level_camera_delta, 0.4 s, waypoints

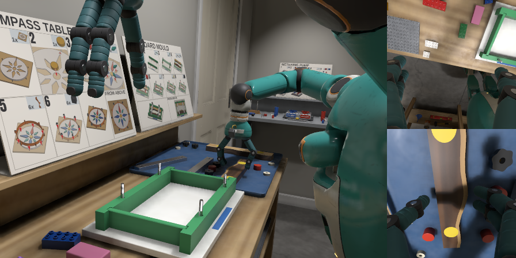R 158 309 1028, 0 100 0, -93 0 36, 65, tips 0 -42 145, 12 40 146, -12 40 146. L -93 19 393, 0 100 0, 20 0 98, 126, tips 0 75 145, 12 -74 147, -12 -74 147. Base. Camera 1218, 1 19 98, 100 -5 0

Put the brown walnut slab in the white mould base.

R500528498500501500501t500500500i500500500m500500500 L500500500 B500500500
